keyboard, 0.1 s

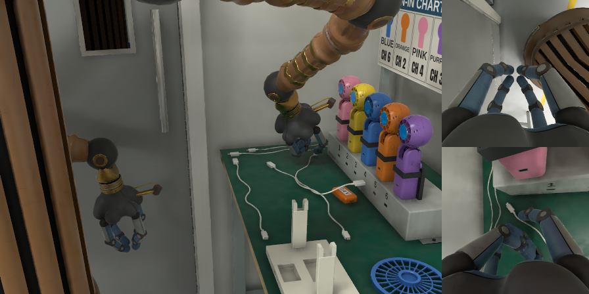R 251 546 1300, 39 81 44, -53 59 -61, 0, tips 0 35 115, 22 0 179, 0 -7 139, -22 0 179. L -275 716 1074, 13 99 9, 82 -6 -57, 16, tips 0 18 179, 18 0 178, 0 -18 179, -17 0 178. Base. Camera 1386, -1 38 93, 100 4 0

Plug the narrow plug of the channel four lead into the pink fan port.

L> x1
